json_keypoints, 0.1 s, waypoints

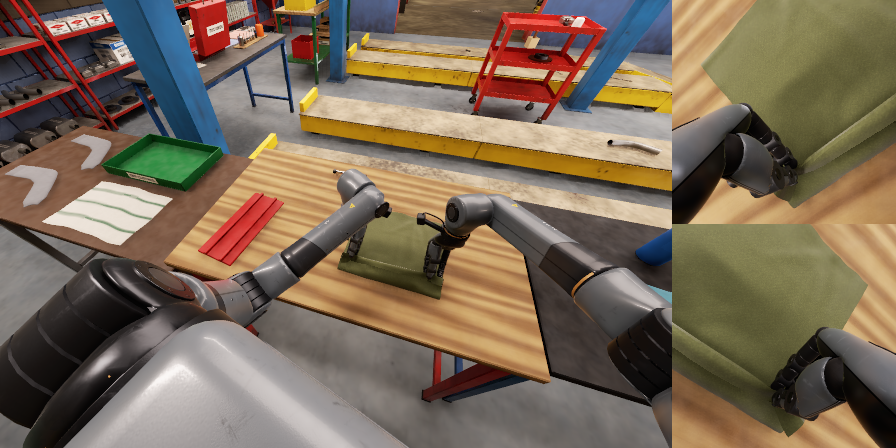R 545 -3 41, -60 -13 -79, 77 16 -62, 0, tips 16 39 124, 24 51 125, 6 49 125, -13 48 120. L 496 212 40, -60 -14 -79, -77 -17 62, 0, tips 16 -36 124, 24 -50 125, 6 -47 124, -14 -43 56. Base. Camera 116 40 651, 55 34 -76, 52 -85 0
{"right": {"points": [617.9, 13.0, 135.7, 537.7, -4.5, 47.6, 553.0, -1.2, 35.3], "thumb": [15.7, 38.6, 123.8], "index": [23.8, 50.5, 124.8], "middle": [5.6, 49.4, 125.3], "ring": [-12.6, 47.8, 120.5]}, "left": {"points": [567.8, 228.7, 134.9, 488.1, 210.5, 46.6, 503.5, 213.8, 34.2], "thumb": [16.5, -36.0, 124.4], "index": [23.7, -49.7, 124.7], "middle": [5.6, -47.3, 124.5], "ring": [-13.5, -42.6, 56.3]}, "base": [0.0, 0.0, 0.000]}

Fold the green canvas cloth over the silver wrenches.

{"right": {"points": [623.4, 12.2, 129.1, 543.5, -4.2, 40.5, 559.0, -0.7, 28.2], "thumb": [19.2, 62.6, 113.9], "index": [22.7, 36.1, 118.8], "middle": [5.6, 41.1, 121.1], "ring": [-12.2, 48.6, 120.4]}, "left": {"points": [573.1, 229.6, 130.3, 494.2, 212.0, 41.1, 509.8, 215.4, 28.9], "thumb": [20.2, -63.6, 113.3], "index": [22.8, -35.5, 118.8], "middle": [5.6, -37.5, 117.9], "ring": [-13.4, -42.3, 56.5]}}
